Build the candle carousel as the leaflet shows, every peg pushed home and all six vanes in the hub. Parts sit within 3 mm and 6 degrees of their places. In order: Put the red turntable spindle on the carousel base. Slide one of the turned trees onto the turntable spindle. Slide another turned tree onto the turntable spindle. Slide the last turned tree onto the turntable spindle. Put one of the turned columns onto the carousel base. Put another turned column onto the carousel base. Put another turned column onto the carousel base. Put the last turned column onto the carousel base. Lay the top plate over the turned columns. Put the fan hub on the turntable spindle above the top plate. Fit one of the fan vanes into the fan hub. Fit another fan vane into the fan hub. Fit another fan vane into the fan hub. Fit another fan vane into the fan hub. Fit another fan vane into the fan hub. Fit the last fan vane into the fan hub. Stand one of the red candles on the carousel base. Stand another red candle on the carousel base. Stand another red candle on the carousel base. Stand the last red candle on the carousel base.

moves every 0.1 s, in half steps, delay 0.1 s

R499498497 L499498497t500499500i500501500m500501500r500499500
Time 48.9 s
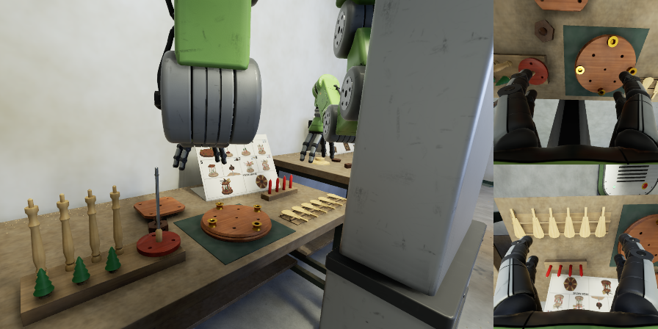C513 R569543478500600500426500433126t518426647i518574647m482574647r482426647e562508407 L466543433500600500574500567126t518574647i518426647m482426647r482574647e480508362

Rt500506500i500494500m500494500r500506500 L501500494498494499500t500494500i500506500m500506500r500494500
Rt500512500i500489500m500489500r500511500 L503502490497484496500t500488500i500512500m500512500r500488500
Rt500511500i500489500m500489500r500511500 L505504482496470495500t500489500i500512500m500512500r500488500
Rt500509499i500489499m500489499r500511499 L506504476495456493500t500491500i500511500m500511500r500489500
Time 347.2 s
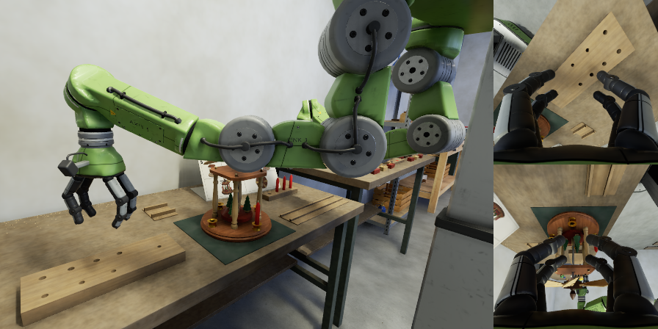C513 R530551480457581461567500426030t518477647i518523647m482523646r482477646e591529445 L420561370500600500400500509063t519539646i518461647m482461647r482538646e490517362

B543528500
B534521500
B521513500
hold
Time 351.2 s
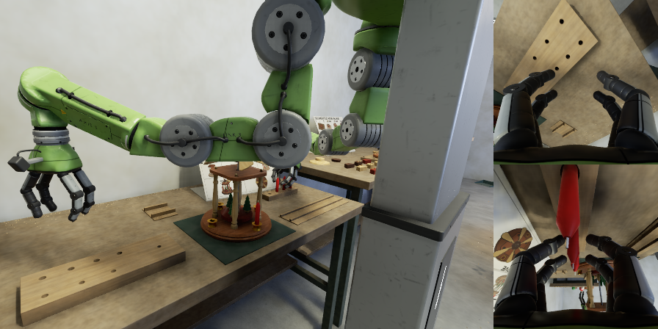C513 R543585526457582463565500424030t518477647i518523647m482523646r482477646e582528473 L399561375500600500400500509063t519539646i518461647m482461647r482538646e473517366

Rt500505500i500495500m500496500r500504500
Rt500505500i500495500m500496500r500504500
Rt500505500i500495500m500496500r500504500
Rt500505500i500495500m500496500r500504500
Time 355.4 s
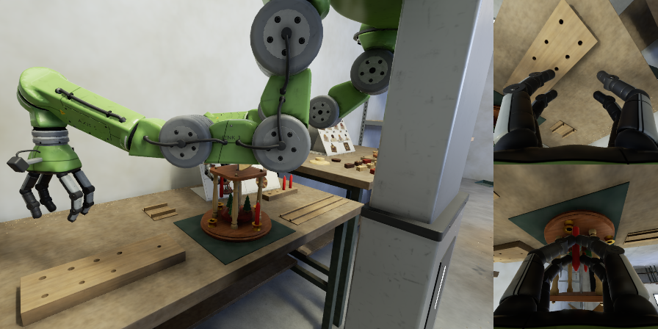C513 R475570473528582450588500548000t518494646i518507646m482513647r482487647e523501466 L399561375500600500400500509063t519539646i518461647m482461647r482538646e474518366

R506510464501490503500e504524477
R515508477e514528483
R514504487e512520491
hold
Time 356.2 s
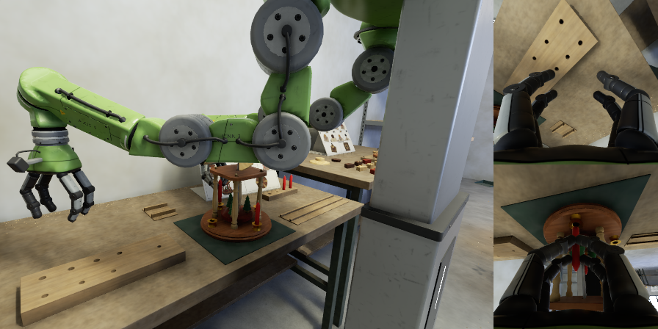C513 R476572468529582451585500552000t518494646i518507646m482513647r482487647e525506462 L399561375501600500400501509063t519539646i518461647m482461647r482538646e474517366

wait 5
R504498500
R503500502
R503504502
R503508499
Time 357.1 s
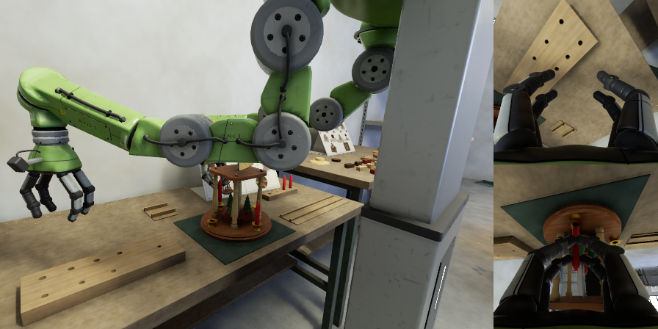C513 R476572468529582451585500552000t518494646i518507646m482513647r482487647e524506462 L399561375500600500400500509063t519539646i518461647m482461647r482538646e474517366

R503508499
R503508499
R504508500
R505508498
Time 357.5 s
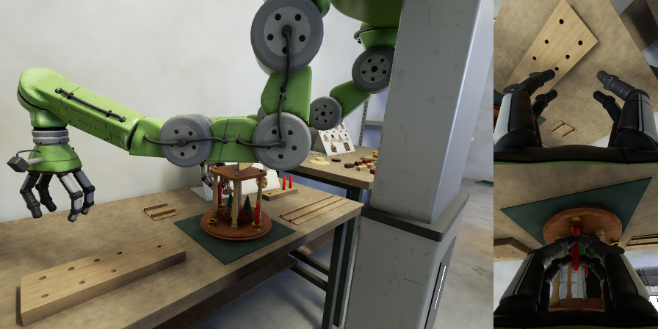C513 R476575468529582451585500552000t518494646i518507646m482513647r482487647e524507462 L399561375501600500400500509063t519539646i518461647m482461647r482538646e474517366

R505508498
R505508498
R504508500
R504508500
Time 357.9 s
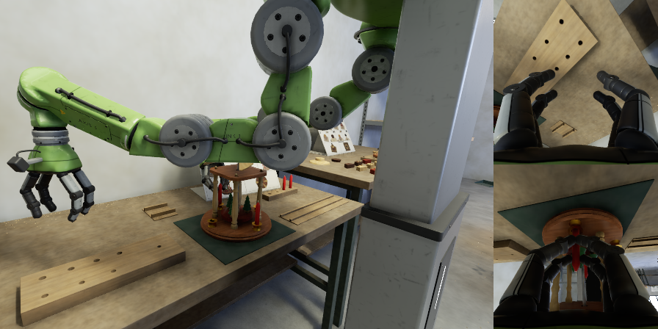C513 R476577468529582451585500552000t518494646i518507646m482513647r482487647e524509462 L399561375500600500400500509063t519539646i518461647m482461647r482538646e474517366

R503508499
R503506499
R504506497
R504506500
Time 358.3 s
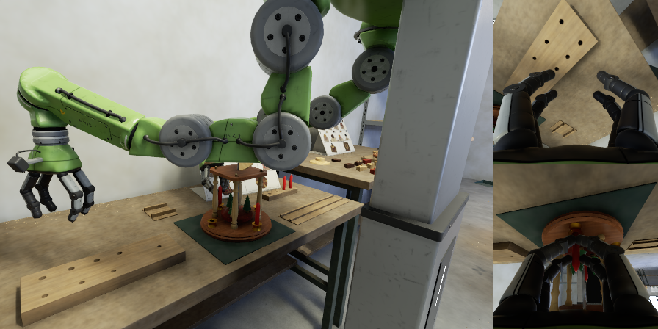C513 R476578468529582451585500552000t518494646i518507646m482513647r482487647e524510463 L399561375500600500400500509063t519539646i518461647m482461647r482538646e474517366

hold
hold
hold
hold
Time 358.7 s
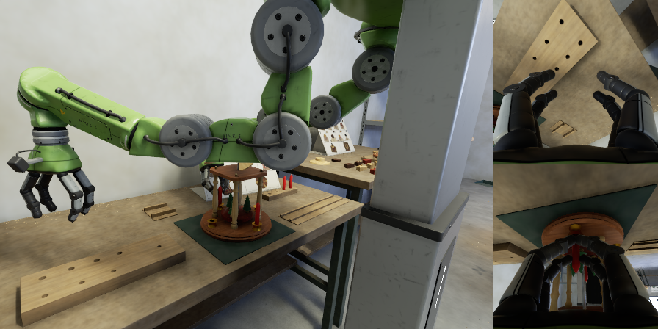C513 R476579468529582451585501552000t518494646i518507646m482513647r482487647e524510463 L399561375501600500400500509063t519539646i518461647m482461647r482538646e474517366

hold
Rt500500499i500498499m500496498r500504498
Rt500493500i500505500m500502499r500498499
Rt500486501i500513501m500508500r500492500
R503498499t500485501i500516501m500509500r500491500
Ri500512501m500508501r500492501
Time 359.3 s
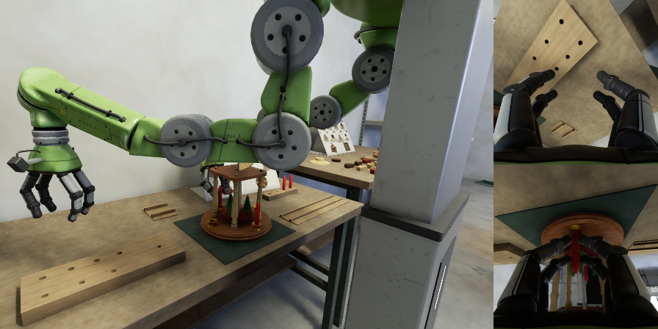C513 R476579468529582451585500552019t518482646i518517646m482519646r482481646e524510463 L399561375501600500400500509063t519539646i518461647m482461647r482538646e474517366

hold
R505498498
hold
R503490504
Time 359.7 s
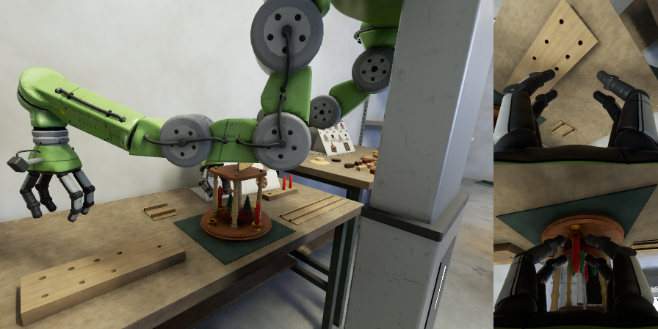C513 R476579468529582451585500552029t518477646i518523647m482523647r482477647e524510463 L399561375501600500400500509063t519539646i518461647m482461647r482538646e474517366

R496476511
R493460526500504500500
R497450537500510500500
R510448552500526500500
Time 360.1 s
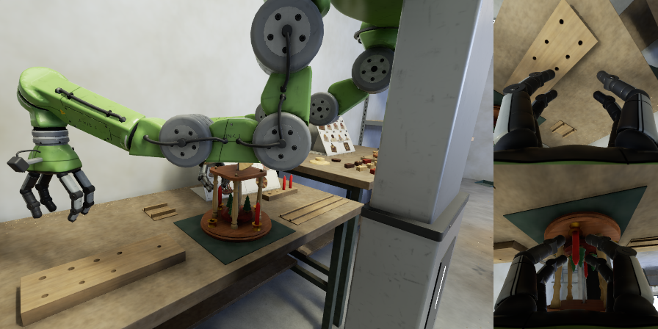C513 R474574472529582451586500551029t518477646i518523647m482523647r482477647e522506465 L399561375501600500400500509063t519539646i518461647m482461647r482538646e474517366

R525450562500548500500
R539454570500564500500
R545454576498572499500
R546452577498574499500
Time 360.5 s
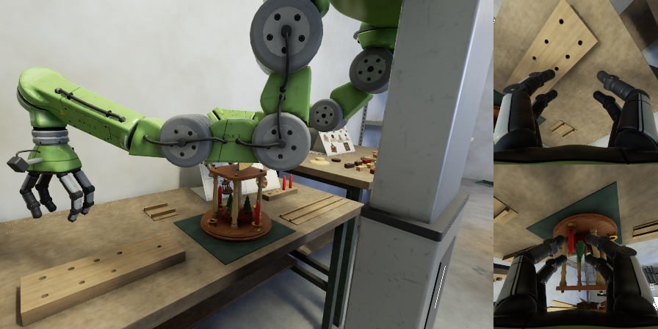C513 R479563486506583444599500511029t518477646i518523647m482523647r482477647e535507472 L399561375501600500400501509063t519539646i518461647m482461647r482538646e474517366

R544452577498572499500
R543454575498572499500
R542454576498572499500
R545454576498572499500
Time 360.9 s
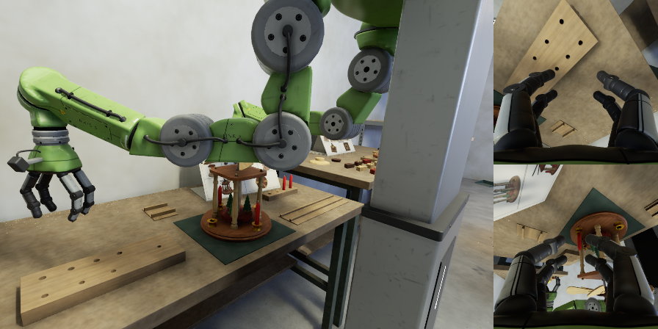C513 R486555500481582447594500467029t518477646i518523647m482523647r482477647e546512475 L399561375501600500400501509063t519539646i518461647m482461647r482538646e473517366

R545452576498572499500
R543454575499572502500
R542456572499572502500
R541460569500572500500
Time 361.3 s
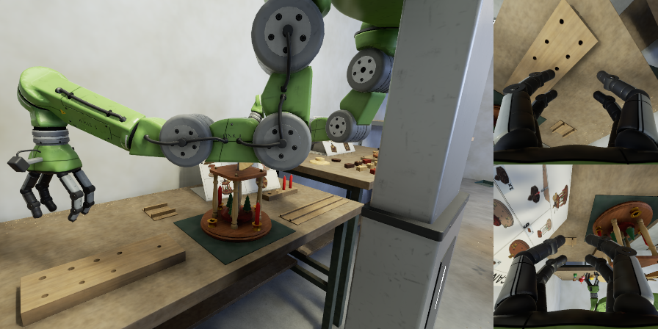C513 R494545516456582463565501424029t518477646i518523647m482523647r482477647e557520477 L399561375501600500400500509063t519539646i518461647m482461647r482538646e473517366

R539464565498572499500
R537470560500572500500
R536476555500572500500
R536484550500572500500
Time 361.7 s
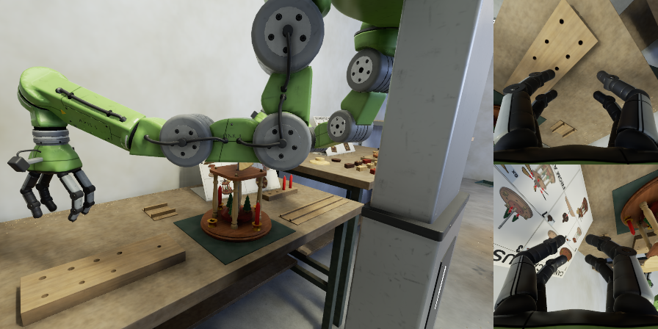C513 R502538532443582492514500401030t518477646i518523647m482523647r482477647e565529478 L399561375500600500400500509063t519539646i518461647m482461647r482538646e473517366

R536492546500574500500
R537502544500574500500
R543512547500572500500
R547528543500572500500
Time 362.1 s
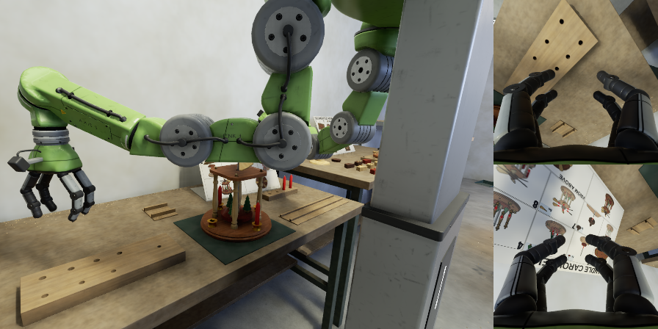C513 R510538542447582521463500407030t518477646i518523647m482523647r482477647e568535474 L399561375500600500400500509063t519539646i518461647m482461647r482538646e473517366

R549546535500572500500
R545558523500572500500
R541566514500568500500
R536566506502560501500
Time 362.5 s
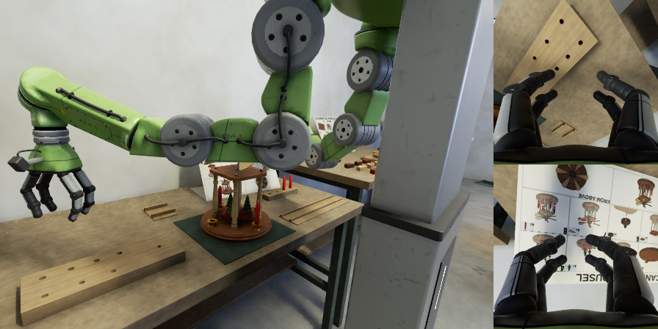C513 R520549549463582544423500436030t518477646i518523647m482523647r482477647e570543465 L399561375500600500400500509063t519539646i518461647m482461647r482538646e473517366

R530558503502548501500
R524544502500538500500
R517530503500526500500
R511518501501516498500
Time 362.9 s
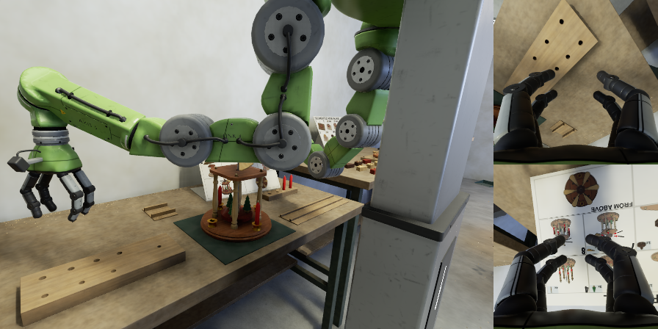C513 R524558549475582552409499458030t518477646i518523647m482523647r482477647e571546459 L399561375500600500400500509063t519539646i518461647m482461647r482538646e473517366

R505508498
R503500499500502500500
hold
hold
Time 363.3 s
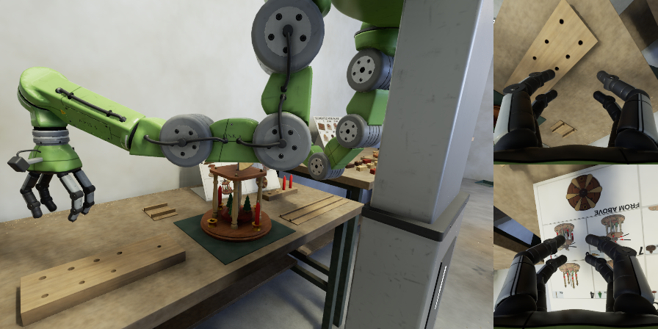C513 R525560550478582554407500463030t518477646i518523647m482523647r482477647e572547458 L399561375500600500400500509063t519539646i518461647m482461647r482538646e473517366

B496500500
B485500500
R504498497 B470500500
B455500500
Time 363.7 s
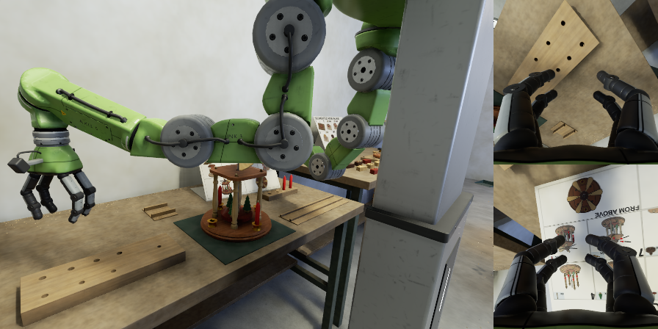C513 R527561548479582553407500463030t518477646i518523647m482523647r482477647e573547456 L401562374501600500400501509063t519539646i518461647m482461647r482538646e475517365

B445500501
B441500501
B442500501
B450500500
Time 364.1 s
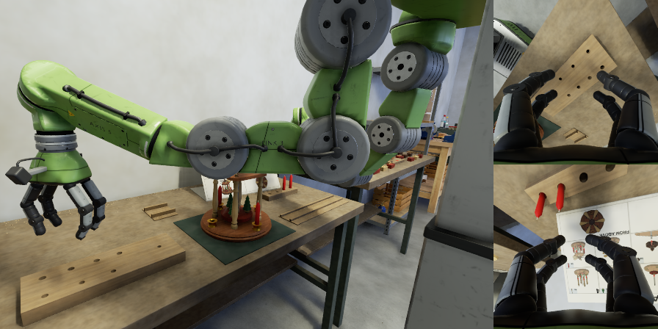C513 R545559527478581554407500463030t518477646i518523647m482523647r482477647e591547436 L419561353500600501400500509063t519539646i518461647m482461647r482538646e493517345

B462500500
B478500500
hold
hold
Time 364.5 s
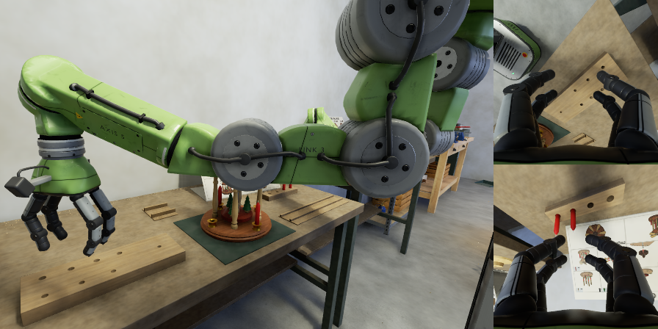C513 R552559520478581554407500462030t518477646i518523647m482523647r482477647e598547429 L427561345500600501400500509063t519539646i518461647m482461647r482538646e500517337

hold
hold
hold
hold
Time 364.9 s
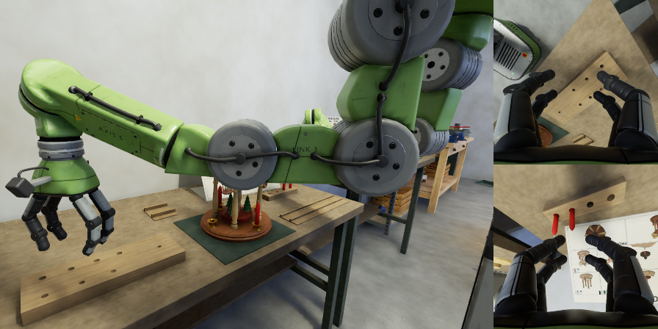C513 R551560521478582553407500462030t518477646i518523647m482523647r482477647e598547429 L425561346501600500400501509063t519539646i518461647m482461647r482538646e500517337

hold
hold
hold
hold
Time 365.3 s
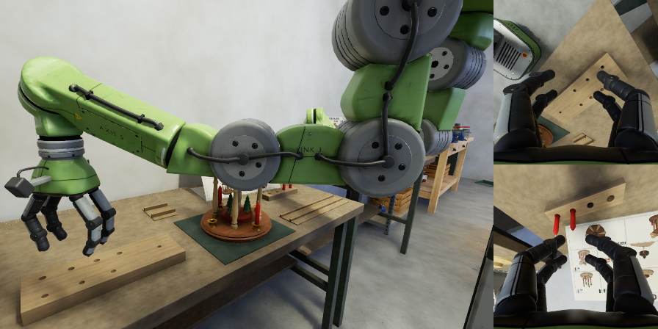C513 R551560520478582554407500462030t518477646i518523647m482523647r482477647e598547429 L426561346500600500400500509063t519539646i518461647m482461647r482538646e500517337

R503516499
R506534497500502500500
R508558498
R507570504500504500500
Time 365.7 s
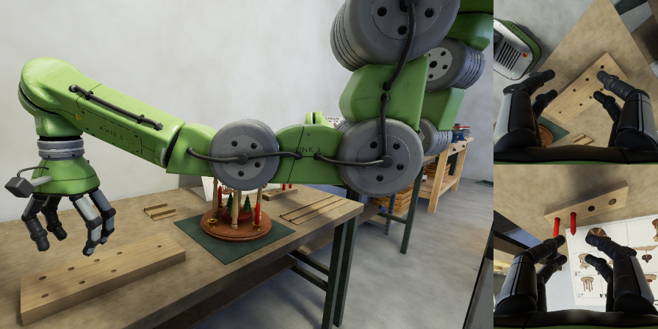C513 R552566521479582554407500463030t518477646i518523647m482523647r482477647e599549427 L426561346500600500400500509063t519539646i518461647m482461647r482538646e500517337

R503572511
R497562517
R495554520
R494544522
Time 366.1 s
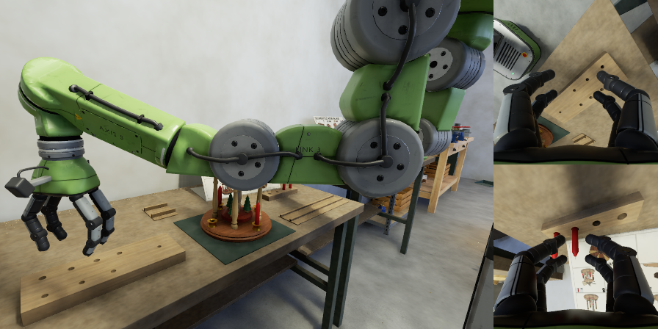C513 R551580524480582554406500465030t518477646i518523647m482523647r482477647e600550425 L426561346500600500400500509063t519539646i518461647m482461647r482538646e500517337

R495534520
R496522516
R500510509
R501502503
